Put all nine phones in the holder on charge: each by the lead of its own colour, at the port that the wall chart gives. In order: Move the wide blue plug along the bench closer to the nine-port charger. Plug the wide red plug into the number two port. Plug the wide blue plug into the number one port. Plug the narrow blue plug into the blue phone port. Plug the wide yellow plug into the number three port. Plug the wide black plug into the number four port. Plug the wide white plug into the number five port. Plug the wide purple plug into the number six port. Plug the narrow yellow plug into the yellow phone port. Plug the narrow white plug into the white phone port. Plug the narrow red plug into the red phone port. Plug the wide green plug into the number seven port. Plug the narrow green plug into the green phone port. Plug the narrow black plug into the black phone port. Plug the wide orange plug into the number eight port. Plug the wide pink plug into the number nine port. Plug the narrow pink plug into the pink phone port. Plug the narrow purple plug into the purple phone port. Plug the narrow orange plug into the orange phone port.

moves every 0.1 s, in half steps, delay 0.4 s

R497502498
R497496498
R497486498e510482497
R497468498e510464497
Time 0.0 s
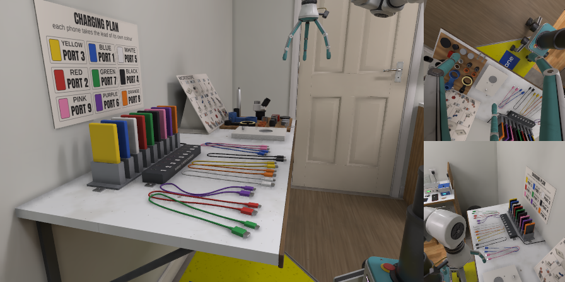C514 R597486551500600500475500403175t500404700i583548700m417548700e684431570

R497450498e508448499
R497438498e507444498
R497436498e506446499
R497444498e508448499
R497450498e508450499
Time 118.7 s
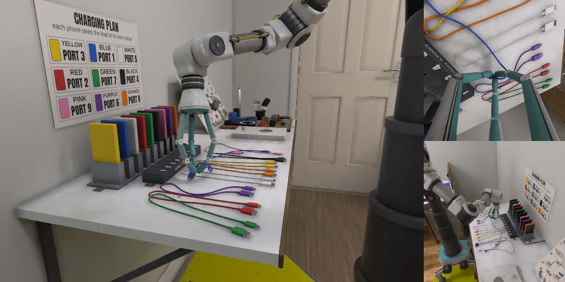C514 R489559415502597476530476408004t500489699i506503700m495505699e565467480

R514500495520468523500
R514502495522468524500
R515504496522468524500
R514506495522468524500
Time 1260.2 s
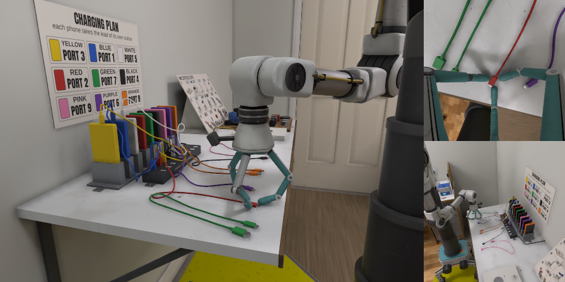C514 R521573384501600500548500588023t500482667i516509668m485509667e604503423

R502504501
hold
Rt500499501
R503504502
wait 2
Rt500504501i496498500m504498500
hold
Rt500504500i495498500m504498500
Rt500501500i499499499m501499499
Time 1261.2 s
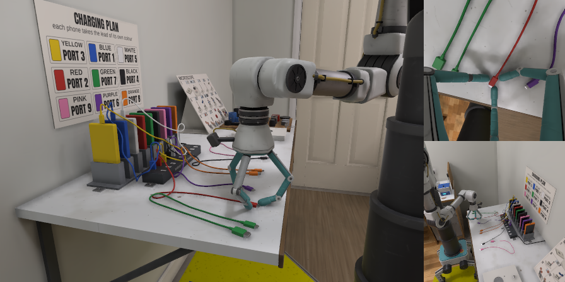C514 R521574384500600499548500588023t500482667i516509668m485509667e604503423

Rt500503498i497497497m503498498
Ri496497497m503497498
Rt500504498i496497498m503497498
R502504501
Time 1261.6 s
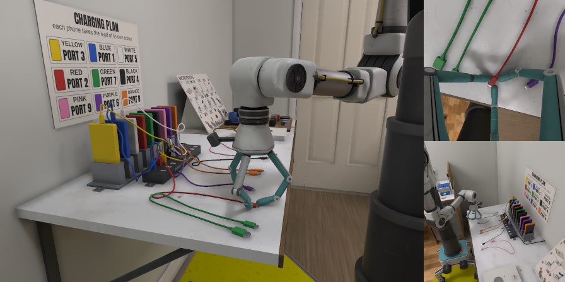C514 R521574383500600499548500588015t500486667i512508668m488507668e604503423

hold
Rt500503499i498496498
hold
hold
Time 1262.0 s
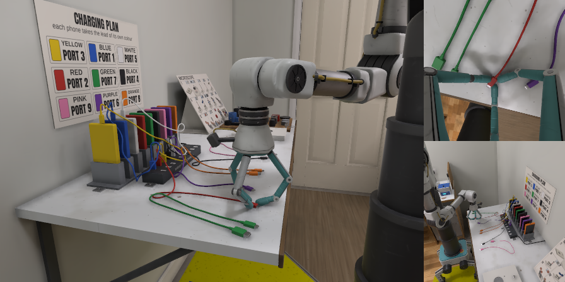C514 R521574384500600500548500588013t500486666i511507667m490507666e604503423

hold
Rt500502500i499498500m501499500
Rt500499500i499500500m501500500
Ri501500500m499500500
